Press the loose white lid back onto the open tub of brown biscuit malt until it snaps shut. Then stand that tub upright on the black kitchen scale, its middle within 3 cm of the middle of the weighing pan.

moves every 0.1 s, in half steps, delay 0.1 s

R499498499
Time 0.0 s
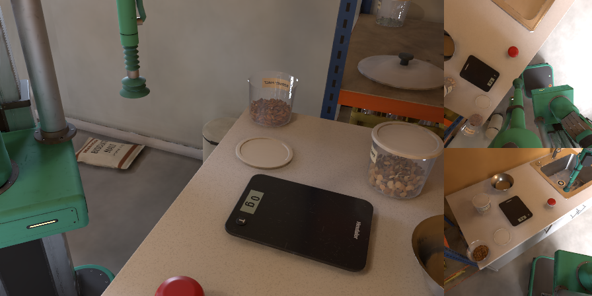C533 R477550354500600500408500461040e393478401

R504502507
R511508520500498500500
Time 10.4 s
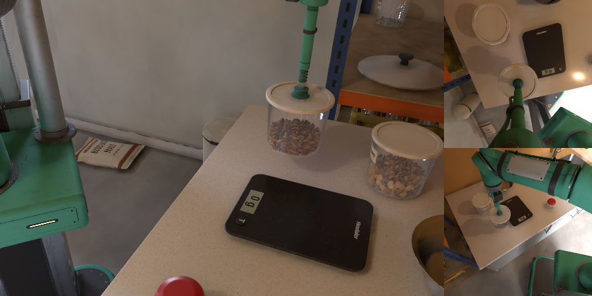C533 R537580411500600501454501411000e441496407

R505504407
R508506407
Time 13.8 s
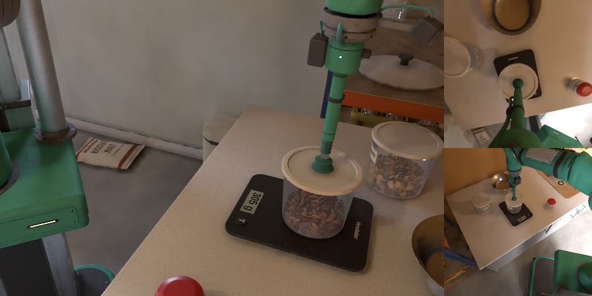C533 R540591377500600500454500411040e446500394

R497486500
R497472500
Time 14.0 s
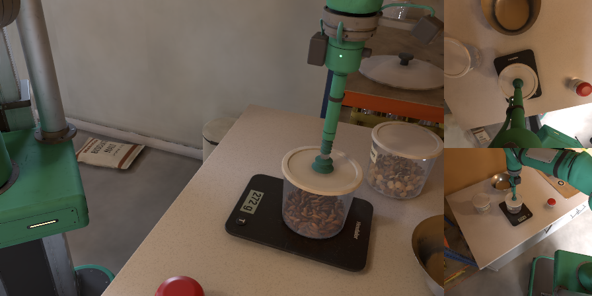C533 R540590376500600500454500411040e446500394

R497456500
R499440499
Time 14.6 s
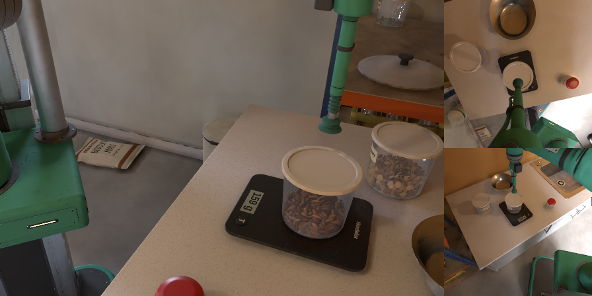C533 R540568376500600500454500411040e445499394

R497458500
R497478500
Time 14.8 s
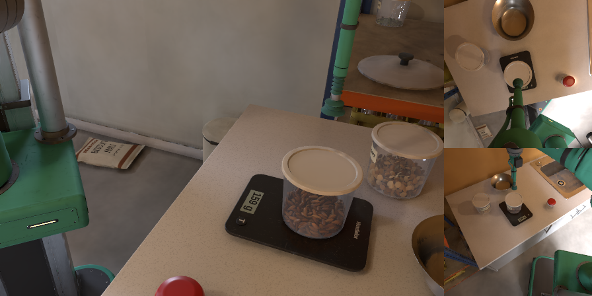C533 R539564376500600500454500411040e445500394

R500490500
hold
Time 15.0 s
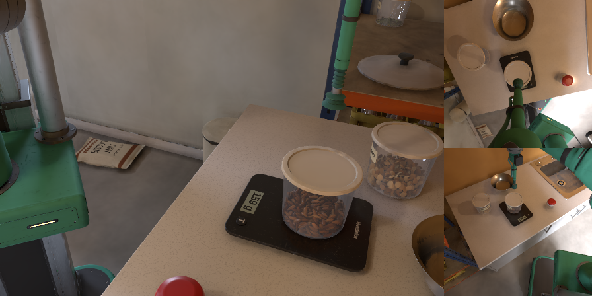C533 R540563376500600500454500411040e446500394

R497498500
hold
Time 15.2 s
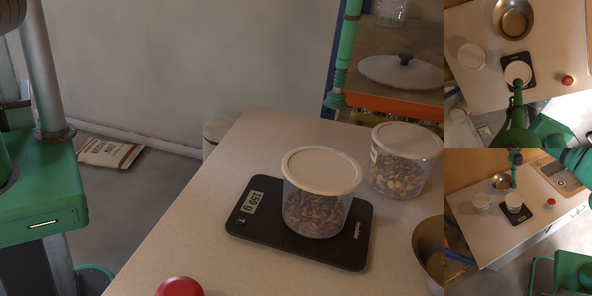C533 R540564377500600500454500411040e446500394

hold
hold
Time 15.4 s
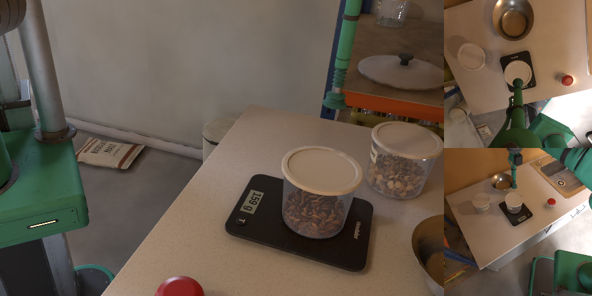C533 R540563377500600500454500411040e446500394

hold
hold
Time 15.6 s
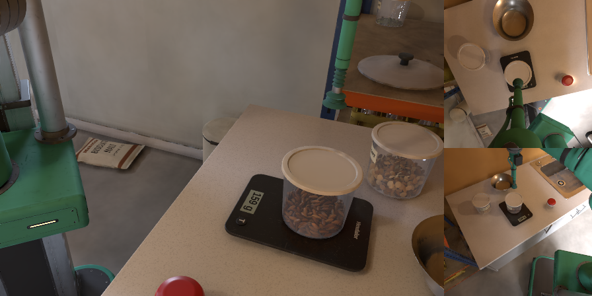C533 R540563377500600500454500411040e446500394

hold
hold
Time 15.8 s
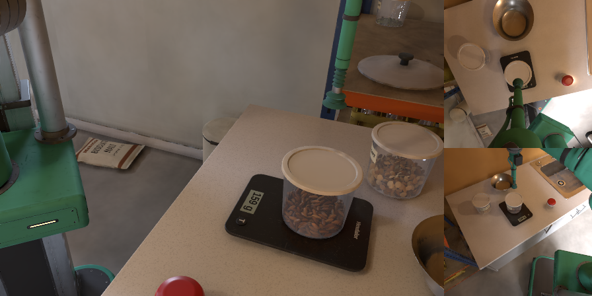C533 R540564377500600500454500411040e446500394

hold
hold
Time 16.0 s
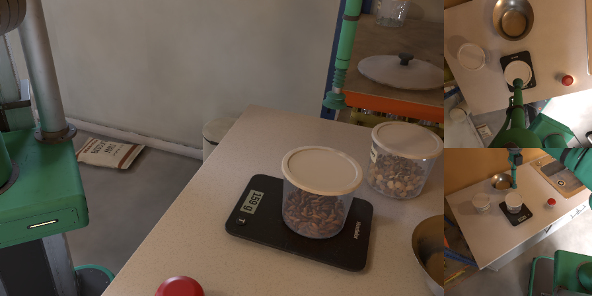C533 R540564377500600500454500411040e446500394

done
